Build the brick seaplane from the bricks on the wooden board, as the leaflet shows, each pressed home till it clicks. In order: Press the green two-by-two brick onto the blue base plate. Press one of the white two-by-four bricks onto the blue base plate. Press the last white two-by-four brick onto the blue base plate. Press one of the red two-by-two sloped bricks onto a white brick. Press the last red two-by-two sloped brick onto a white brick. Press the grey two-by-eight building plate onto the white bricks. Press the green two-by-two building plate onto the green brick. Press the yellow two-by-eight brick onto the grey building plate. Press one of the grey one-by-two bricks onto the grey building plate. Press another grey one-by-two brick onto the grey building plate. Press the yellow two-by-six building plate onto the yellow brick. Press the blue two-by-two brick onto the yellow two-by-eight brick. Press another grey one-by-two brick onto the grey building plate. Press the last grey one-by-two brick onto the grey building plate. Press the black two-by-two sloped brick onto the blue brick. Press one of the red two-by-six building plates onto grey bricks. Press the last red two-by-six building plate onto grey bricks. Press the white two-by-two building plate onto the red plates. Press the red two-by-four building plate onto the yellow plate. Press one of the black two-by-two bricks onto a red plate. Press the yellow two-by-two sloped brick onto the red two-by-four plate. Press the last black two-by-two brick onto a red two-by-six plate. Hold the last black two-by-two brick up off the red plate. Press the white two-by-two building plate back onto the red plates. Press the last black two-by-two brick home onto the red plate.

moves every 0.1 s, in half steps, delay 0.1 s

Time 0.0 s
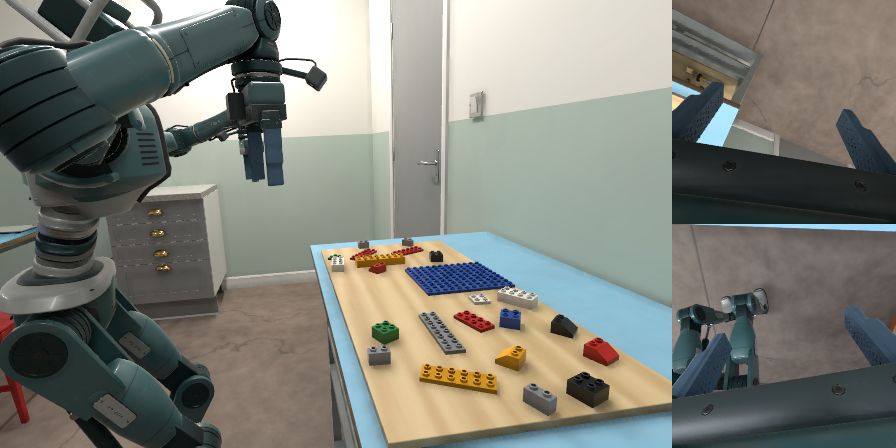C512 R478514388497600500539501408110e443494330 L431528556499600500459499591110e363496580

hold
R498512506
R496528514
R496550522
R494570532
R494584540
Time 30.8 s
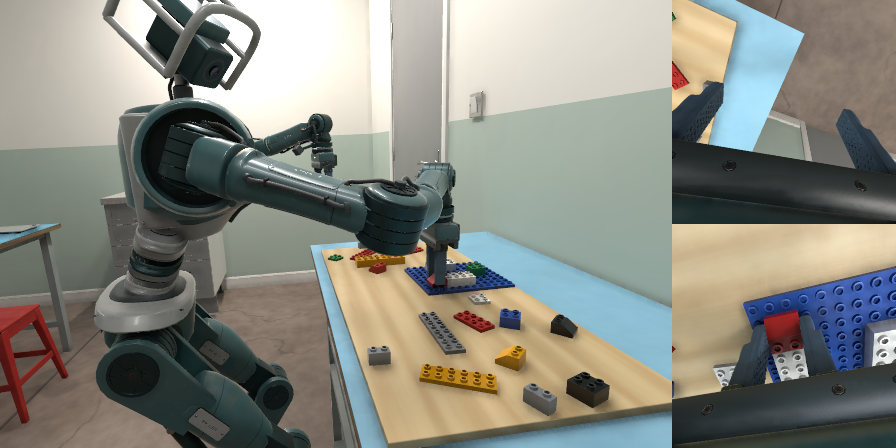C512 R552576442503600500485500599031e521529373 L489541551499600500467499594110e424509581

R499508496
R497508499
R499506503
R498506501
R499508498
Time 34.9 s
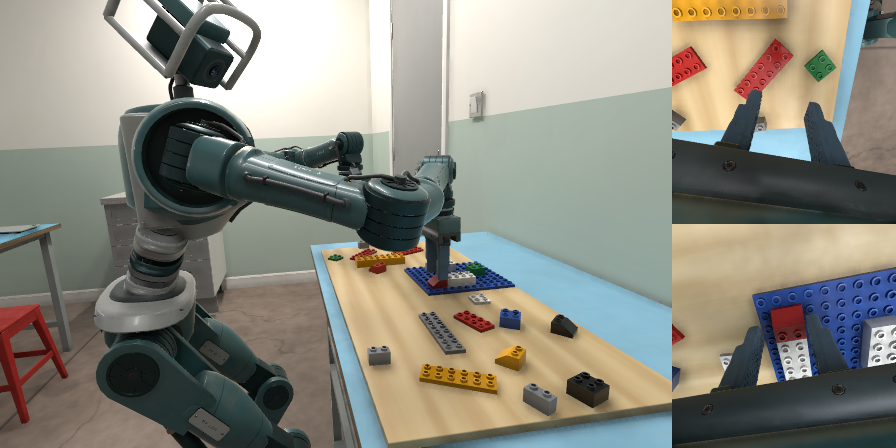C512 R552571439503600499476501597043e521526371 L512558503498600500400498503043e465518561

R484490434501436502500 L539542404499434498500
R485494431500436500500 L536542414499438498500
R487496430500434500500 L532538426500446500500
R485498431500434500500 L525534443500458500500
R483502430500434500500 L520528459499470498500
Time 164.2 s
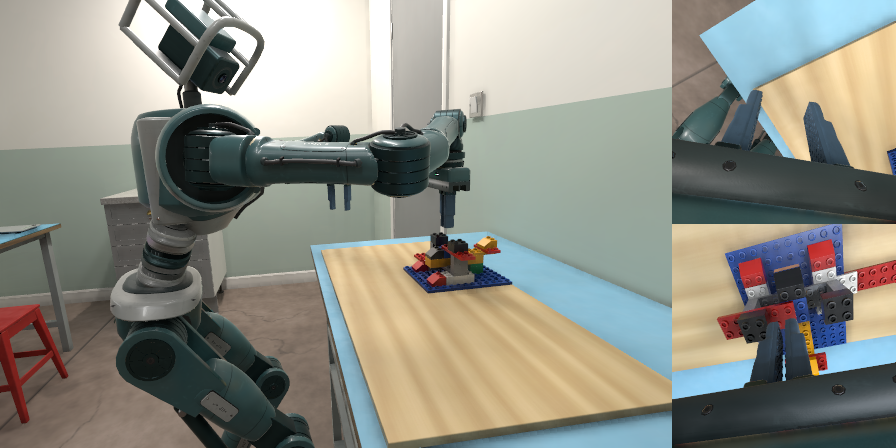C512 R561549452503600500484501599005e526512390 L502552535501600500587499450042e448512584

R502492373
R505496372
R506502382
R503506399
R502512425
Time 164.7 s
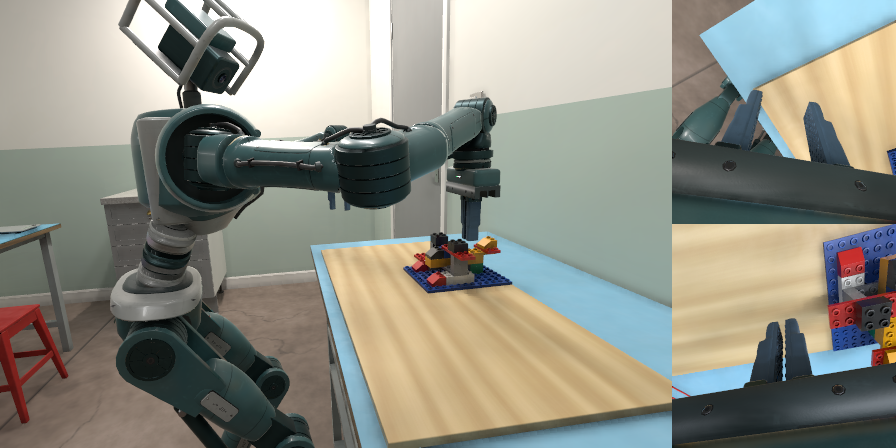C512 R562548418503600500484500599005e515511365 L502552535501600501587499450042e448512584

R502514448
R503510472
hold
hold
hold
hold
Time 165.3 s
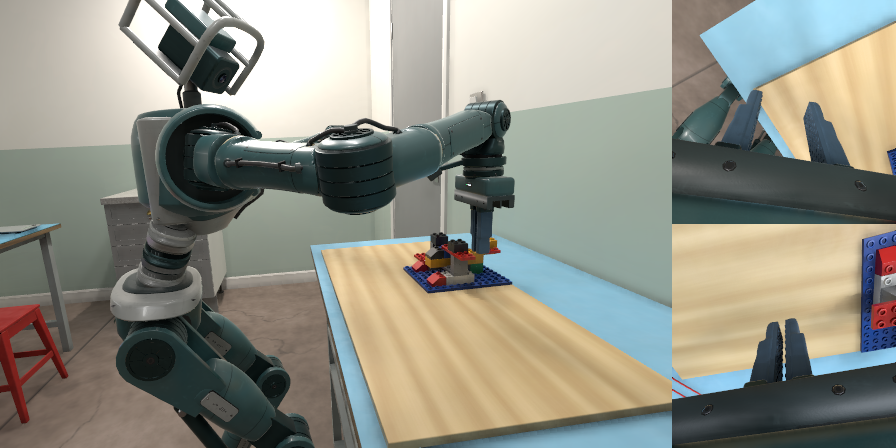C512 R563550409503600500484501599005e509511358 L502552535501600501587499450042e448512584

B500500499
B500500491
B500500475
B500500458
B500500446
B500500439
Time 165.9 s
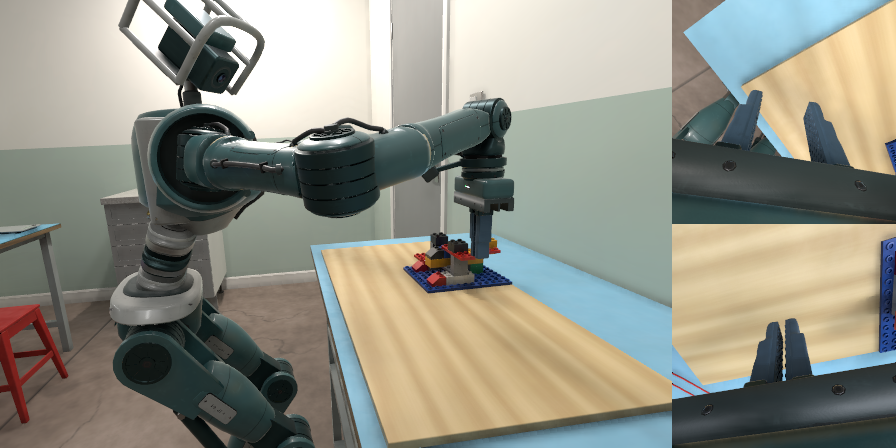C512 R559550399503600499491501600005e502511352 L507552529501600500583499444042e457512581

B500500436
B500500439
B500500448
B500500462
B500500479
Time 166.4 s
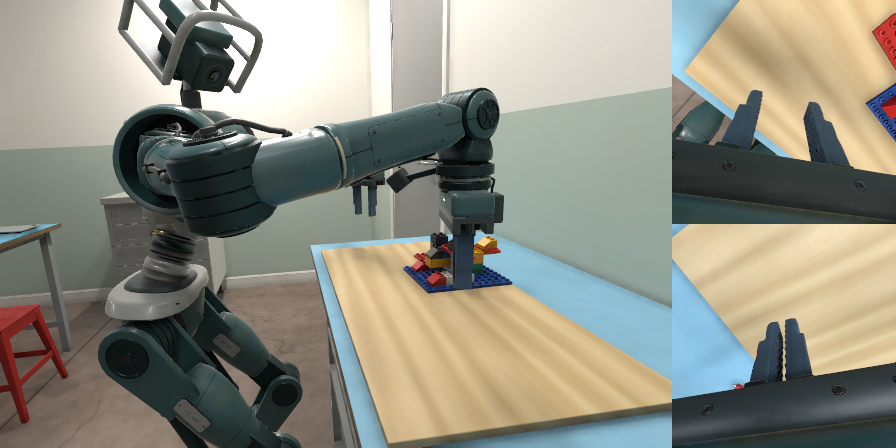C512 R541550368503600499514501599005e475511336 L521552506501600500568500427042e484512569

hold
hold
hold
hold
hold
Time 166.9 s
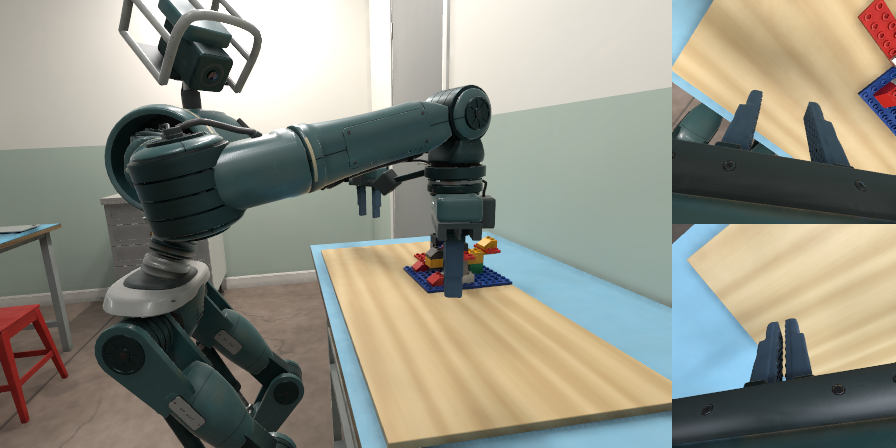C512 R538550364502600499517501599005e471511334 L522552503501600500565499424042e488512567

R507494524500510500537 L504500499502506496500
R514490551500522500500 L510502498505514494500
R522492577500532500500 L518502495508522490500
R532498595500540500500 L524502493508528484500
R539502604500546500500 L528502490511536480500
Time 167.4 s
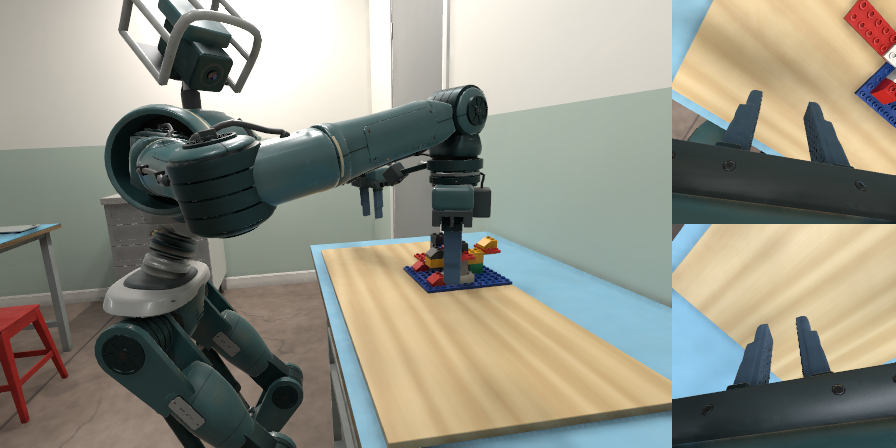C512 R542549377502600498536501593029e477512338 L526552502508600504555499416042e490511566

R542502608500548500500 L530502491513542476500
R543502609500550500500 L531502488510544473500
R540502609500548500500 L529502489506542474500
R536506614500548500500 L531500488503542473500
R534508618500550497500 L532500487503544473500
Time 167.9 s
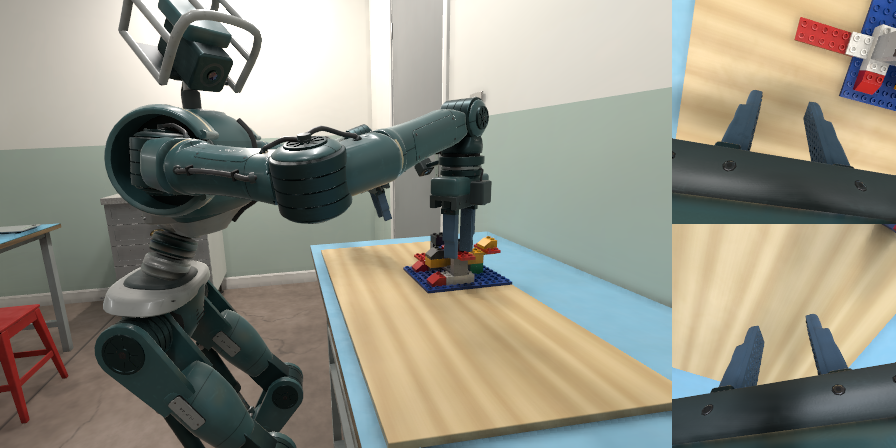C512 R554549407501600497573501568042e496513357 L534552499533594505518499402042e490511564

R532510622500550497500 L533502484500544473500
R531510617500548500500 L532502483498542472500
R533508606500544500500 L532502480495544472500
R532506587500538497500 L531500478493544473500
R524508566500530497500 L531500478492542474500
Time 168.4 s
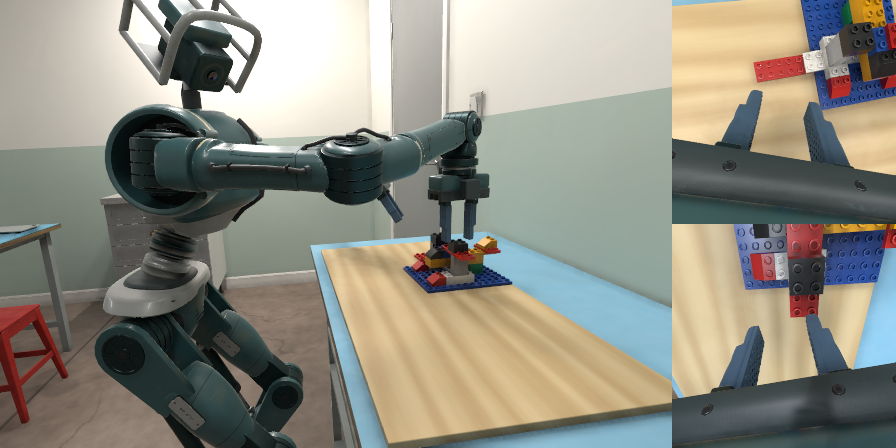C512 R563552438499600497596501530042e509513384 L543552494554583485476498403042e486514569

R515510546502522499500 L529502479490542475500e473510524
R509506523500512500500 L527502479486544476500e468512527
L524500478484544477500e472512522
L525502480482544478500
L523502481482544481500
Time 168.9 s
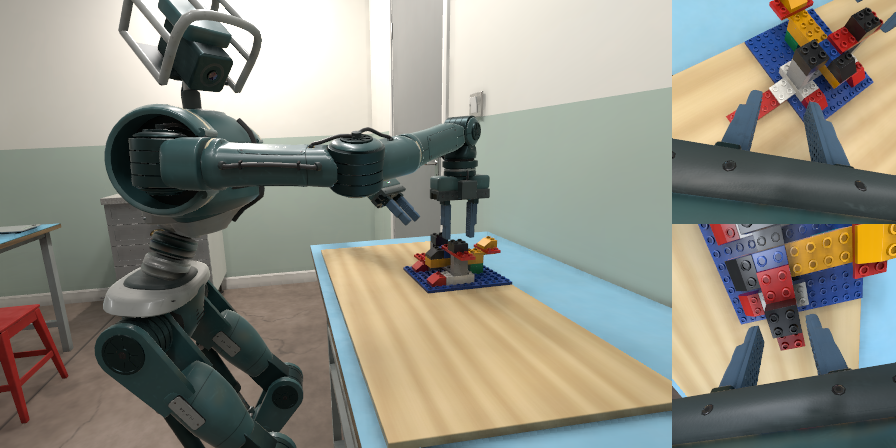C512 R566553447499600497599501516042e510512396 L550553487558566452438498422042e479517576

L519502482481540484500
L517502483482534485500
L517504486484532487500
L517506486482532488500e501550487
L515506487482532488500e503570476
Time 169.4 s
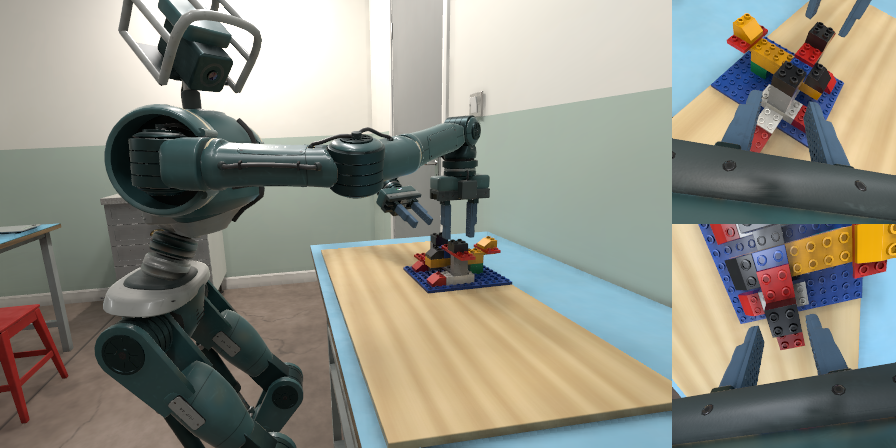C512 R566553447500600497599501516042e510512396 L556554483545548424415497448042e477521576

L517510486480536489500
L517512483476542490500
R500502500 L513522484477538492500
L510534486483528493500
L506536491490514497500
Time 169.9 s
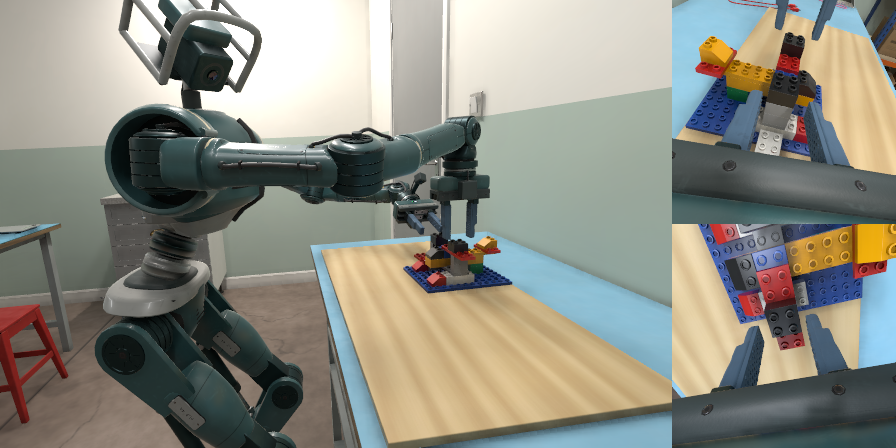C512 R566553447500600497599501516042e510512396 L560558479519528406402498480042e481540565

L502534496
L500526500
L500518500
L502508499
L503504500500500500500
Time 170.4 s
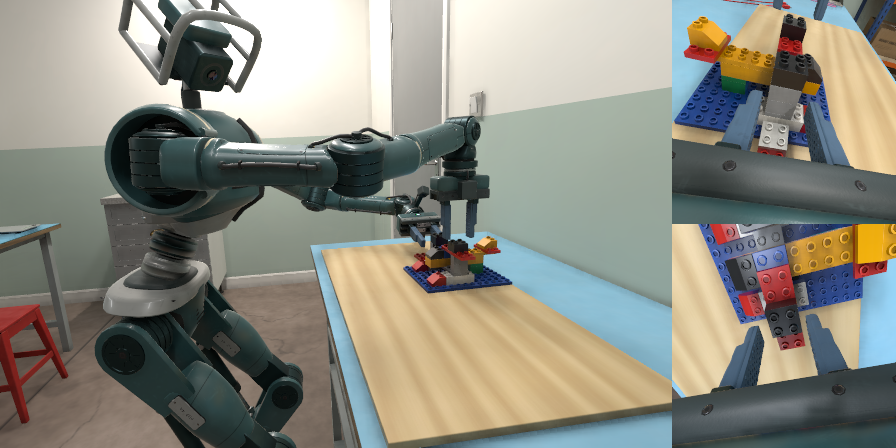C512 R566553447500600497599501516042e510512396 L561566478515525404401498484042e482545559

L501500502
hold
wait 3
R501500502
hold
hold
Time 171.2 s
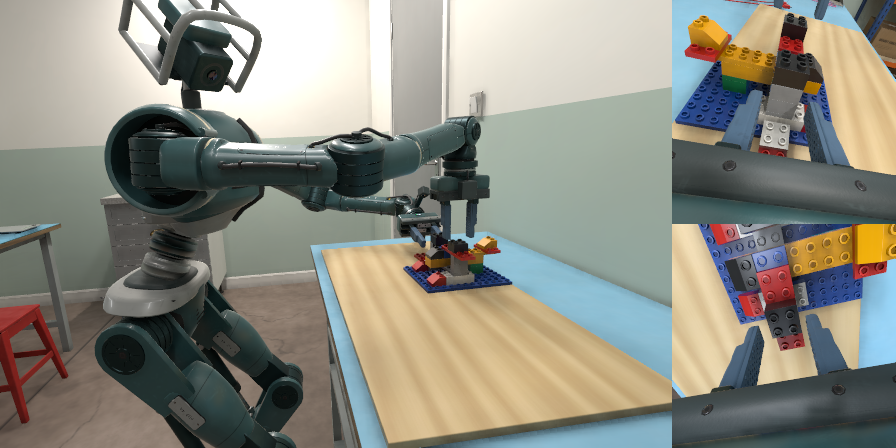C512 R566553447500600497599501516042e510512396 L561566478515525404401498484042e483545559

R500514503
R502528506
R501528504
R498518501
hold
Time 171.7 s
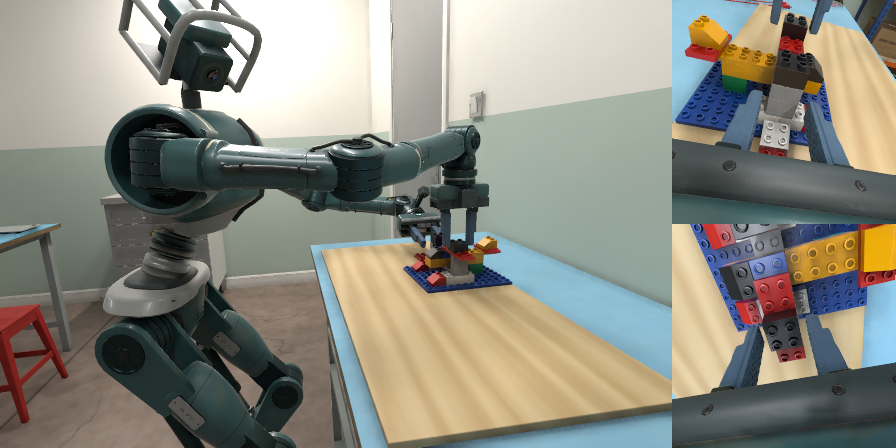C512 R566558448499600497599501516042e510514397 L561566478515525404401498484042e483545559

hold
R502500499502500499460
R500500500502500499460
R500500500500500500463
hold
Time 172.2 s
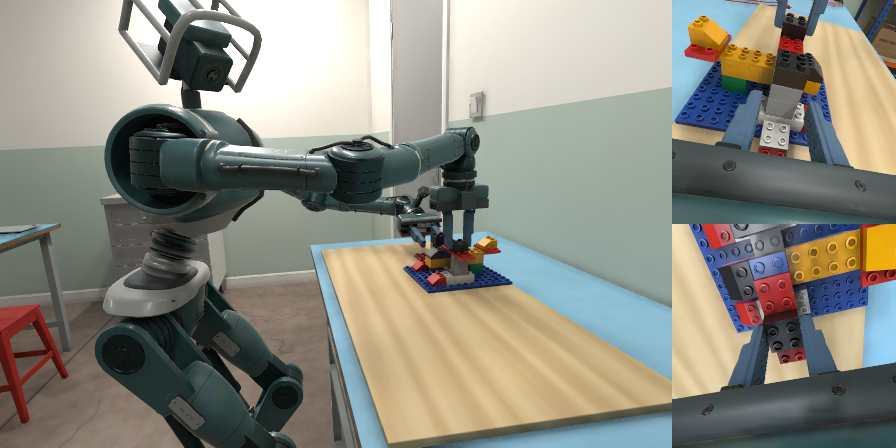C512 R566559447500600498599500516031e510515396 L561566478515525404401498484042e483545559

hold
hold
R500498500
hold
hold
R500496500
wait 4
R498500501500500500514
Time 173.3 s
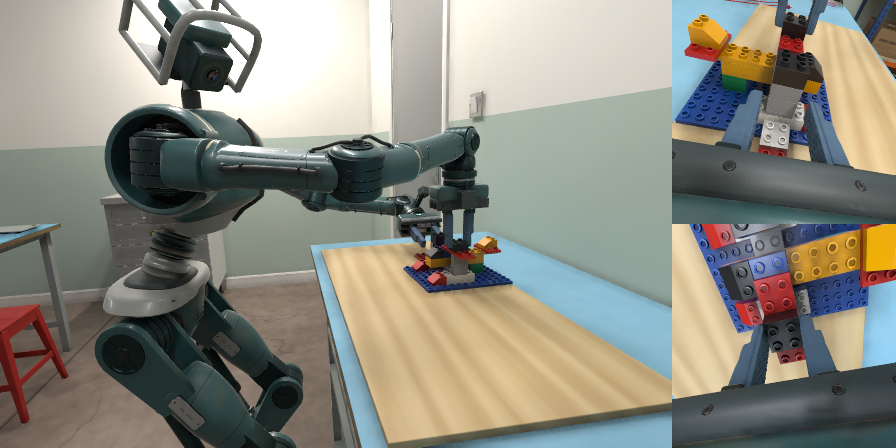C512 R566558447500600497599501516031e510514397 L561566478515525404401498484042e483545559

R498500501500500500511
hold
hold
R500500500
R500490503
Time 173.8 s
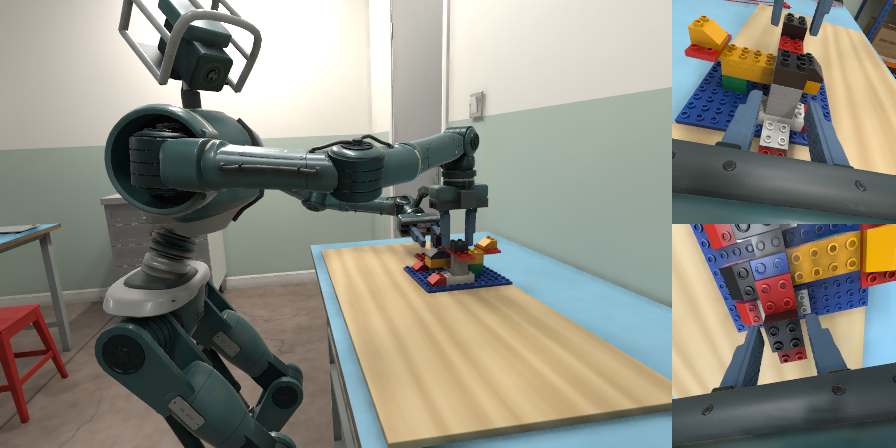C512 R566558448500600497599501516042e510514397 L561566478515525404401498484042e483545559

R499480508 L499500498
R498474521 L500502493
R494474536 L501506487
R490484559 L502508482
R487494575 L502508479
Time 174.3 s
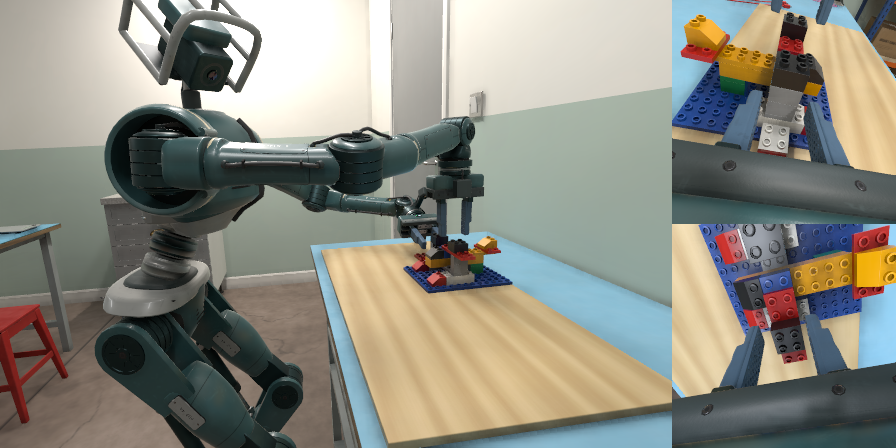C512 R565553454500600497599501516042e511512401 L561566476515525404401498484042e483545558

R489500574 L502506479
R491502567 L502504482
R493506546 L501502484
R497506527 L502504489
R498504511
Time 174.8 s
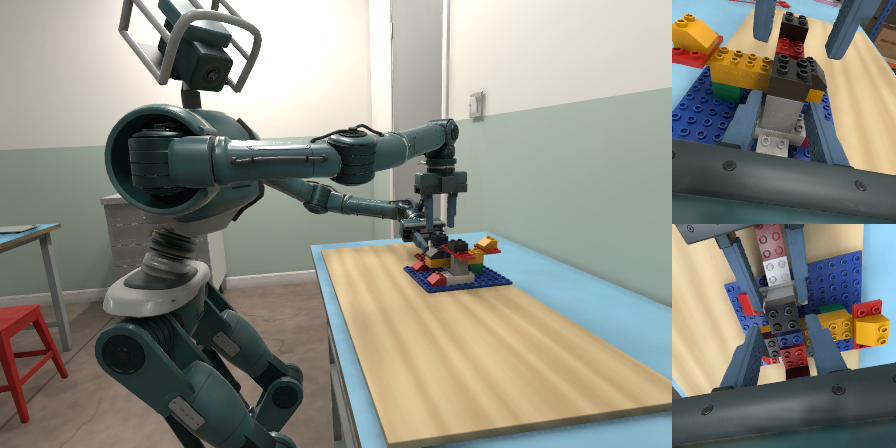C512 R562553471500600497599501516042e509510417 L562568471515525404401498484042e485547555

hold
hold
hold
R500520497 L503500500
R500536497
R500534497
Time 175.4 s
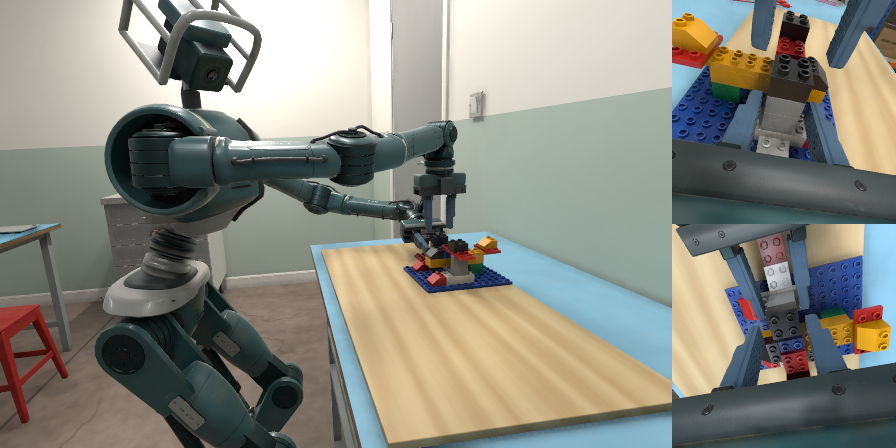C512 R562555471500600497599501516042e509511418 L562568471515525404401498484042e485547554

R500522500
R500510500
hold
R500500500503498500460
R500500500503498500460
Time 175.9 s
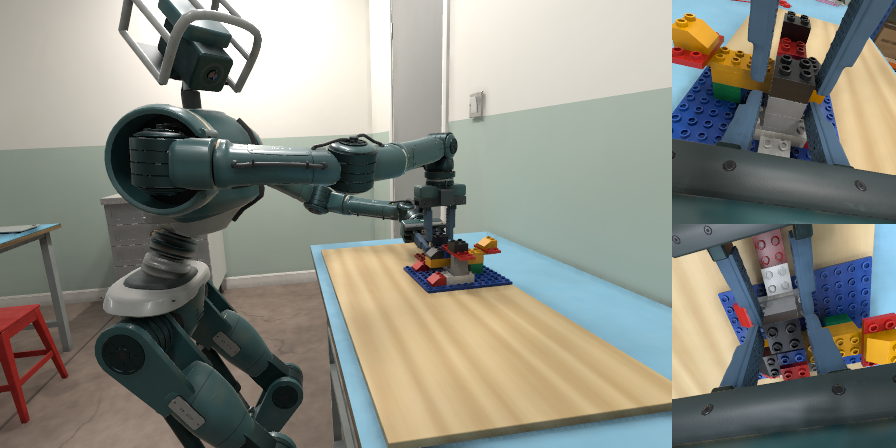C512 R562560471500600497599501516042e509513417 L562568471515525404401498484042e485547554

R500500500500500500460
R498500501500500500467
hold
R500500500500500500500
hold
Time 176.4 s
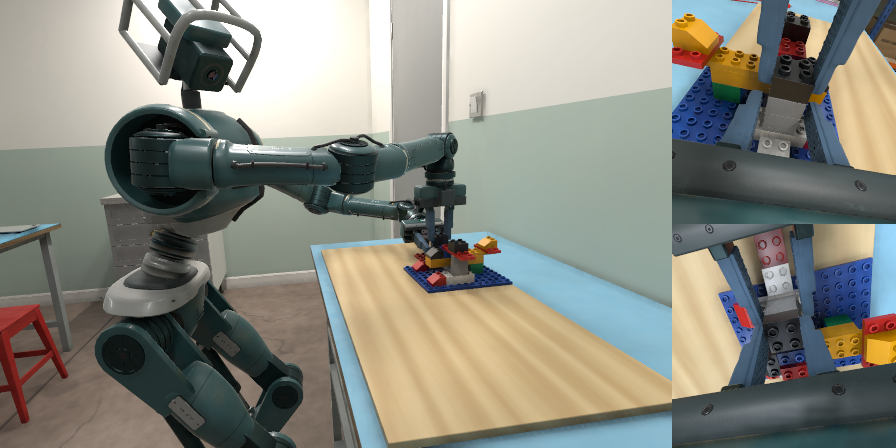C512 R562560471500600498599501517031e509514416 L562568471515525404401498484042e485547554

R500498500
R500496500
R500494500
R500496500
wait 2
R500502500
R500504500 L500500500500500500460
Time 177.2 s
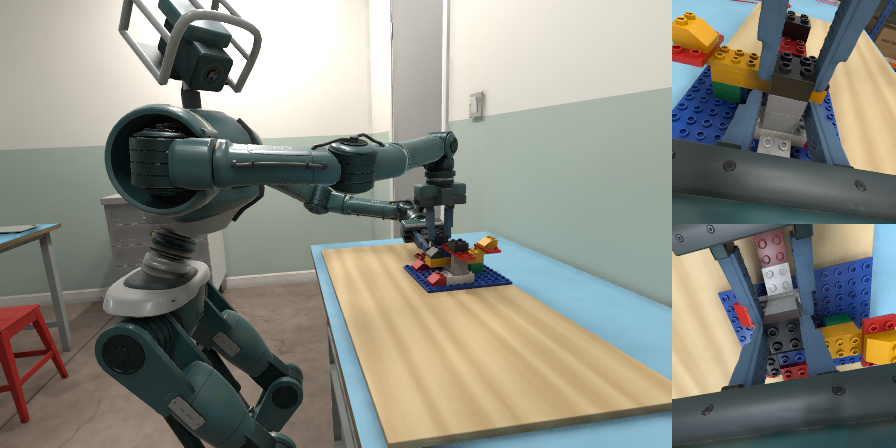C512 R562560471500600498599501517031e509513416 L562568471515525404401498484042e485547554

R500504500 L502500499500500500460
L502500499500500500462
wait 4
R500500500 L500500500
R500498500
R502496499 L500502500
R502492499
R502490499
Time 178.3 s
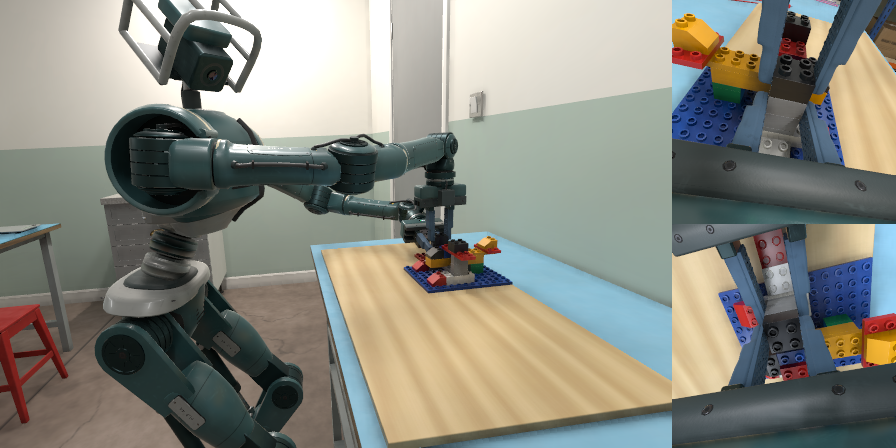C512 R562560471500600498599501517031e509513416 L562568471515525404401498484031e485547554

R500488500
R500486500
R500490500
R500496500
hold
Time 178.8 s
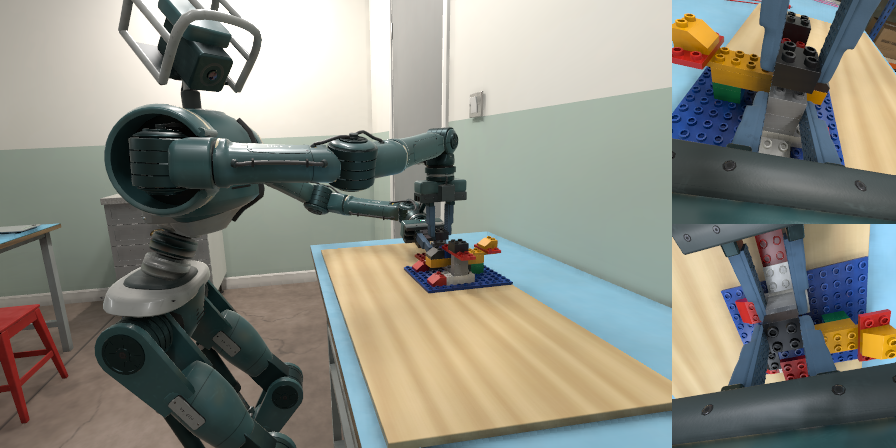C512 R563558471500600498599500517031e509512417 L562568471515525404401498484031e485547554

hold
R500480483
R501460463
R498460431
R497470402
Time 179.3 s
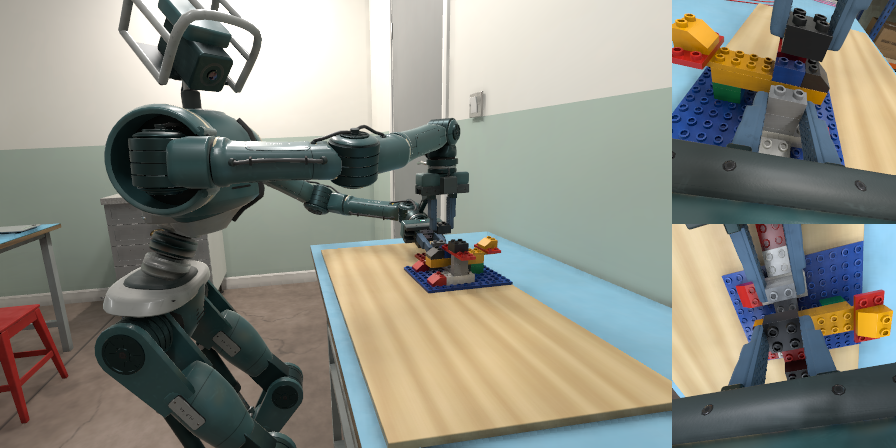C512 R562552465500600498599500517031e510510412 L562568471515525404401498484031e485547554

R499482381
R501492377
R504498377
R507500375
R506504373
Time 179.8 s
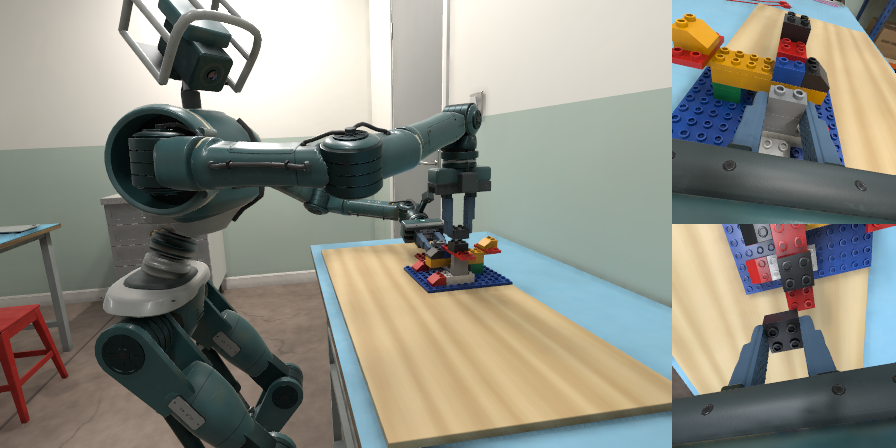C512 R563548432500600498599500517031e509511384 L562568471515525404401498484031e485547554

R504506380
R503506393
R501506414
R499506442 L500498500
R499508467 L500496500
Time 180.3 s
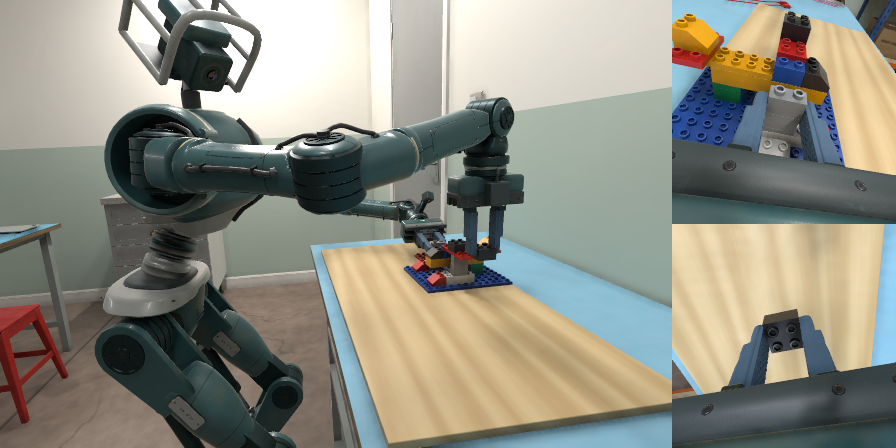C512 R564550404500600498599500517031e501512364 L562568471515525404401498484031e485547554

R498506484
L500496500
hold
hold
L500500500
L500502500499500498514
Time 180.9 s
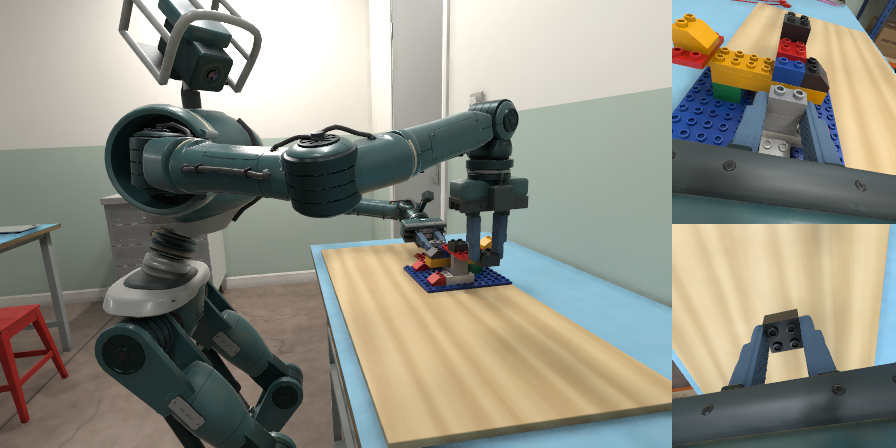C512 R563551401500600498599501517031e499513362 L562568471515525404401498484031e485546554

L500502500499500498511
hold
hold
L500500503
L497496517
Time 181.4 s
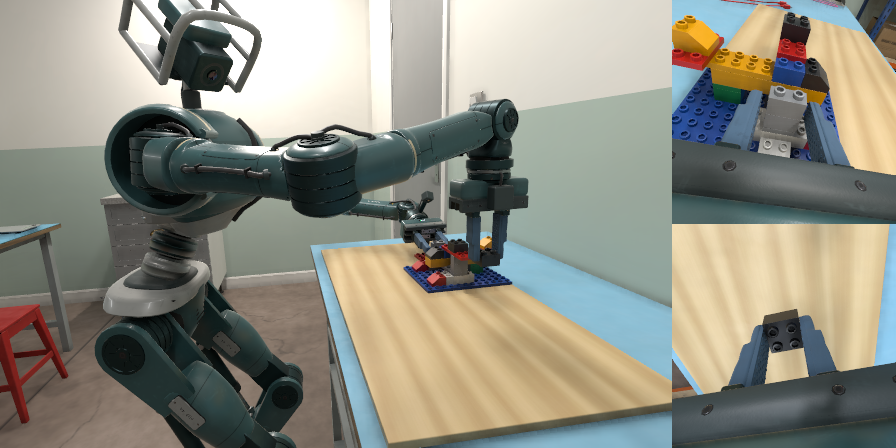C512 R563551401500600498599501517031e499513362 L562568471515524404401498484042e485547554

L495492528
L496482522
L497472507503502500500
L500468500511500502500
L501472502522500504500
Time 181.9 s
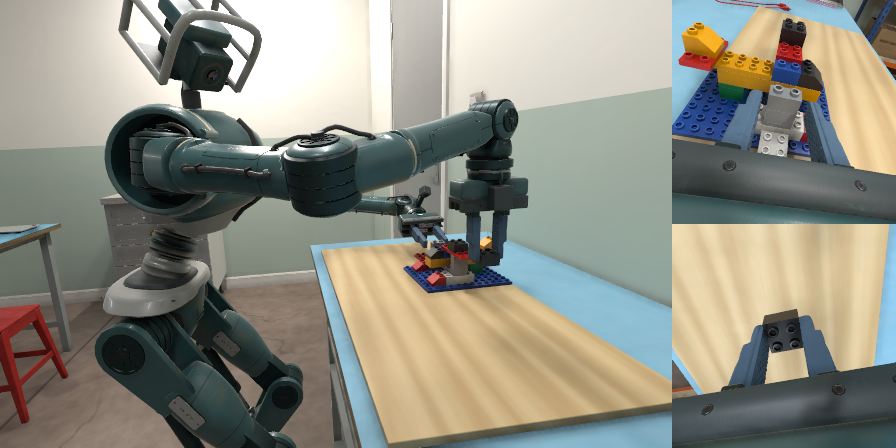C512 R563551401500600498599501517031e499513362 L561564475515525404401498484042e484545557

L500480503533500506500
L499490506545500508500
L499498506547500508500
L499502506546500507500
L499506506546500507500
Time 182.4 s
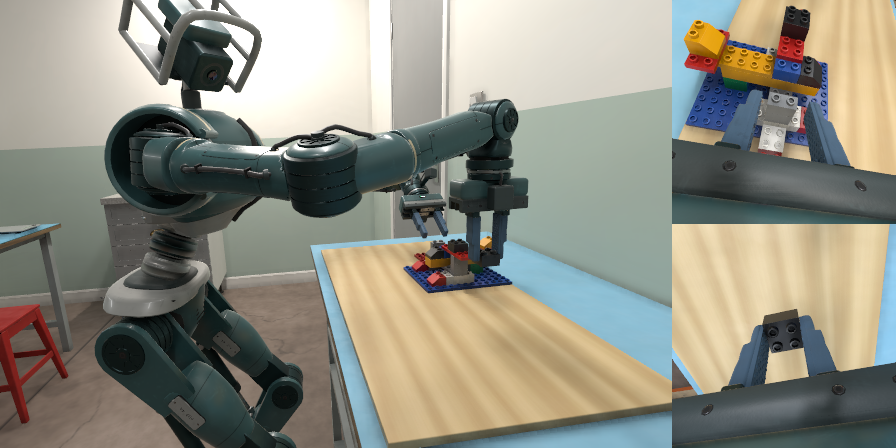C512 R563551401500600498599501517031e499513362 L561560476513556418401498483042e490529560

L499508508547500508500
L497508510547500508500
L497510510547500508500
L498512511547500508500
L498514511546500507500e526456450
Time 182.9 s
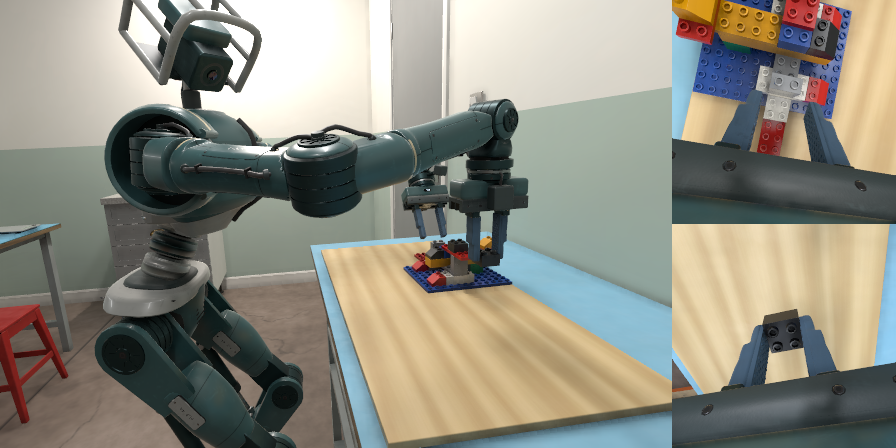C512 R563551401500600498599501517031e499513362 L561562478507587451402498483042e498515552

L499518508541500506500
L500522507533500506500
L500528507521500505500
L501526504508500501500
L500520500
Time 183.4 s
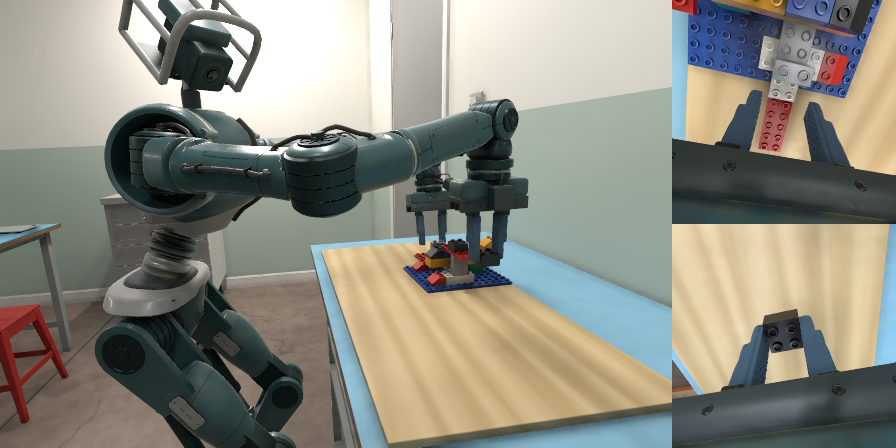C512 R563551401500600498599501517031e499512362 L561568480502598483402499482042e504508540

L499514498
hold
L500502500
hold
hold
